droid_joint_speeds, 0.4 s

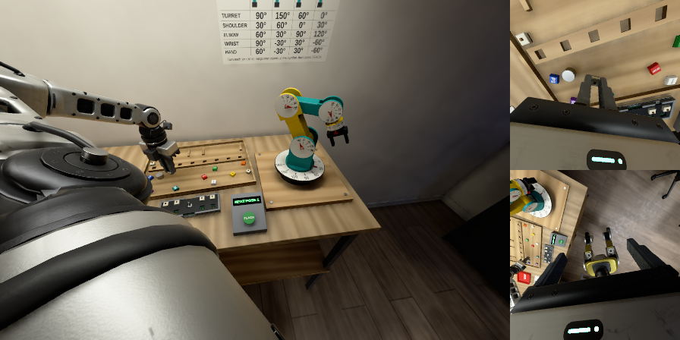R joints 156 -5 -140 47 -12 111 -146, 402 -40 536, 0 0 -100, 0 -100 0, 110. L joints 51 112 -86 96 102 -57 8, 202 606 55, 0 1 -100, 45 -89 0, 14. Torso joints 464. Base. Head 45 43. Camera 99 59 482, 52 52 -68, 71 -71 0

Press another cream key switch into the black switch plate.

[0.00, 0.00, 0.00, 0.00, 0.00, 0.00, 0.00, 0.00, -0.03, 0.38, -0.02, 0.79, -0.23, 0.11, 0.99, 0.92, 0.000, 0.000, 0.000, 0.000, 0.00, 0.00]
